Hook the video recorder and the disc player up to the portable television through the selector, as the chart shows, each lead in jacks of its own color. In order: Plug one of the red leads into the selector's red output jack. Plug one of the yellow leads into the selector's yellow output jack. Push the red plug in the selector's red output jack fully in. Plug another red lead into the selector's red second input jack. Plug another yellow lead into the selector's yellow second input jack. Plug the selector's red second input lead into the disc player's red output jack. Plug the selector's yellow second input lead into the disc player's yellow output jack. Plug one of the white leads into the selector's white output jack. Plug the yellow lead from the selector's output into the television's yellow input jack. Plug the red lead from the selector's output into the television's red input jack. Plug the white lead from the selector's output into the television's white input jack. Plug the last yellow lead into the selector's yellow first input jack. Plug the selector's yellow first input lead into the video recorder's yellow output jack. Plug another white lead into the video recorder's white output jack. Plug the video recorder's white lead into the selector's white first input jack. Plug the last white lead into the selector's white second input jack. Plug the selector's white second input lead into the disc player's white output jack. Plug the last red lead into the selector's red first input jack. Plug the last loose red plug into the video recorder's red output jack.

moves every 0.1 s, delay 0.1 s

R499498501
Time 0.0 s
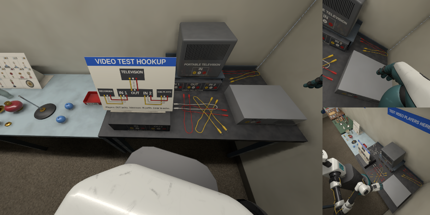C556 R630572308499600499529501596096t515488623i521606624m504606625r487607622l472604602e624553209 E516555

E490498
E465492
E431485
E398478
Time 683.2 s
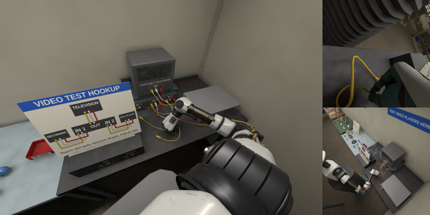C546 R511658346475595519449504414000t516540625i518553626m506545563r490543556l478541551e586600303 E462545

R503497482497504498500
R502496482497503497500
R502496484497503498500
R502497487498502498500
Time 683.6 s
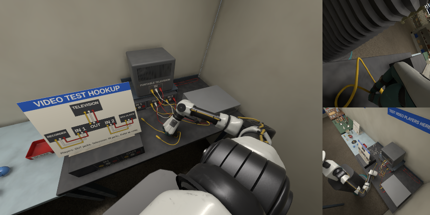C546 R513657338480597516445502417000t516540625i518553626m506545563r490543556l478541551e592591303 E462545

R501498490498502499500
R500499492
R500499495499501500500
hold
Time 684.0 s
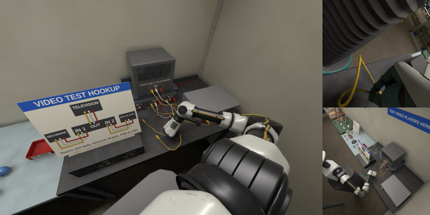C546 R514657335481597514443501418000t516540625i518553626m506545563r490543556l478541551e594587304 E462545

hold
hold
hold
hold
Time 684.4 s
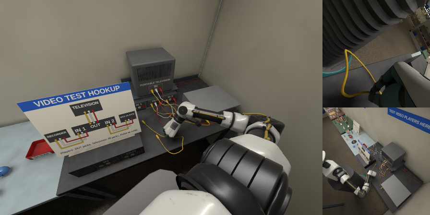C546 R514657334481597514443500418000t516540625i518553626m506545563r490543556l478541551e594586304 E462545

R499499500
hold
hold
R498499500
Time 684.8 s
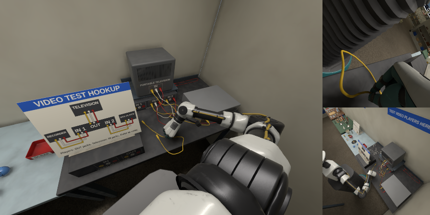C546 R514657335481597514443500418000t516540625i518553626m506545563r490543556l478541551e594586304 E462545

hold
hold
hold
hold
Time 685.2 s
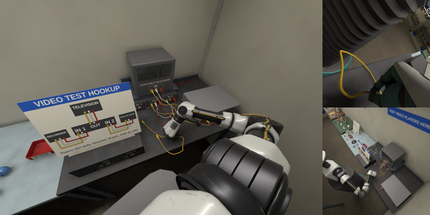C546 R514657335481597514443500418000t516540625i518553626m506545563r490543556l478541551e594587303 E462545

hold
Rt501519493i502480492
Rt500508496i500491496m500499503r500499502l500499501
Rt499489499i498512500m500500506r500498506l501498505
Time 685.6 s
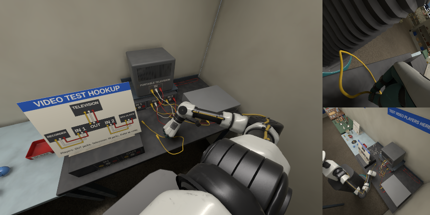C546 R514657335481597514443500418000t516540625i517553626m506545563r490543556l478541551e594587303 E462545

Rt500478499i499522499m500499510r500499506l501497506
Rt500476500i499526499r500499504l500499507
Rt500485500i499516499m500499504r500500502l500500504
Ri500505500m500500502r500500502
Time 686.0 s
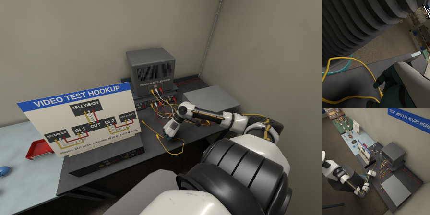C546 R514657335481597514443500418022t515521624i516573625m506543573r490541562l479539557e594587303 E462545

Rt500499500r500500502
Rr500500502l500500501
hold
Rr500499501
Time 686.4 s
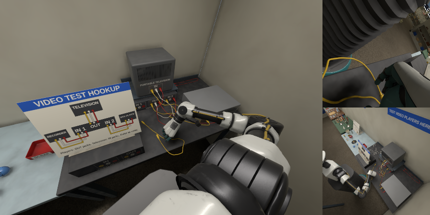C546 R514657335481597514443500418030t515515624i516578625m506543574r490541565l478539560e594587303 E462545

Rr500499501
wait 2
R495487504502501502500
R490476509504503504500
R486469512505504505500
R485472511504504505500
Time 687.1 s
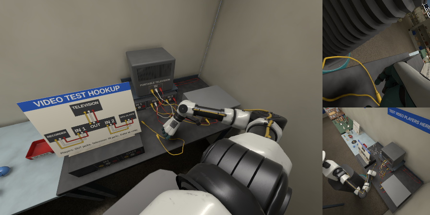C546 R512653337479596517441501419030t515515624i516578625m506543574r490540566l478539560e595580307 E462545

R489481508503502504500
hold
hold
hold
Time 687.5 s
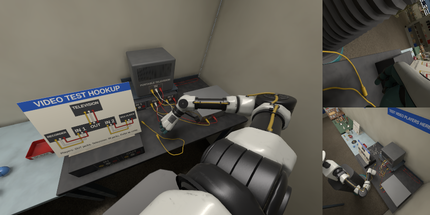C546 R508645340475594521438501421030t515515624i516578625m506543574r490540566l478539560e595567313 E462545

hold
R492499505501501501500t500512500i500489500
R485500511503501503500
R477502517504502506500t500508500
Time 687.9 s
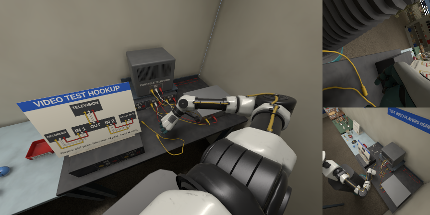C546 R507645341474594522438502421026t515518625i515575625m506543574r490540566l478539560e595570311 E462545

R473503521505502507500t500504499i500495499m500500499l500500499
R468504524506502507500t500503500i500497500m499500500l501500500
R466504526507502507500t500504499i500496499m500500499l501500499
R464505527507502508500t500501500i500499500m500500501l501500500
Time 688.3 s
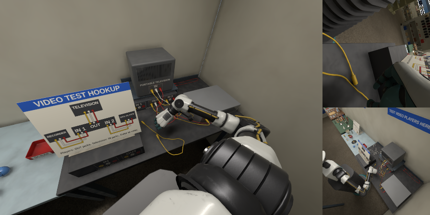C546 R497647349467590528436501423012t515528624i516565625m506543574r490540566l479539559e586598305 E462545

R465507527507503508500t500505499i500495499m500500499r500500499
R466511524507503508500t499498501i499502501m500500501r500500501
R466515521507503508500t500505499i500496499m500500499r500500499l500500499
R469517516507502507500t500498501i500502501m500500501r500500501l499500500
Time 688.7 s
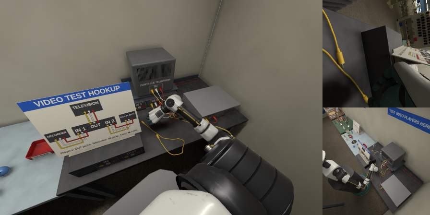C546 R483650360458583537434500425007t515531624i516563625m506543574r490540566l479539559e567616302 E462545

R474516513506502505500
R480513509504502504500l500500501
R486508506503502503500i499501500
R493503503
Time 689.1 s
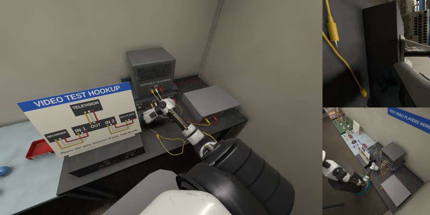C546 R472656366453576544432500427009t515530625i516564626m506543574r490540566l478539559e553623299 E462545

hold
hold
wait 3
R500498498
hold
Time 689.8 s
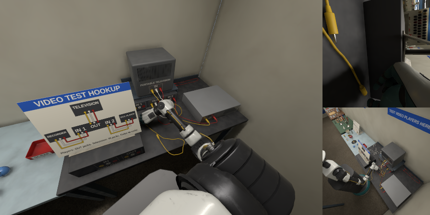C546 R471658368452575546431500428010t515529625i515565626m506543575r490540567l479539560e551624299 E462545

hold
hold
R499501499
R498505499500500501500
R497509499500500502500
